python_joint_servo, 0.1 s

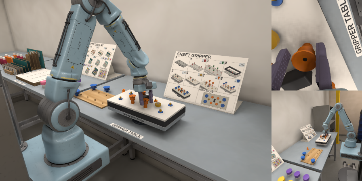R joints 3 20 -6 127 -31 46 -81, 417 -94 972, -13 -22 -97, -97 25 7, 43. Torso joints 530. Base. Camera -243 -644 1370, 69 62 -37, 66 -75 -4
arm.servo_j([0.047, 0.356, -0.103, 2.214, -0.537, 0.807, -1.416])
arm.gripper.move(0.043)
torso.move(0.530)
base.move(0.000, 0.000, 0.000)

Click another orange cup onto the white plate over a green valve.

arm.servo_j([0.049, 0.347, -0.100, 2.216, -0.536, 0.821, -1.425])
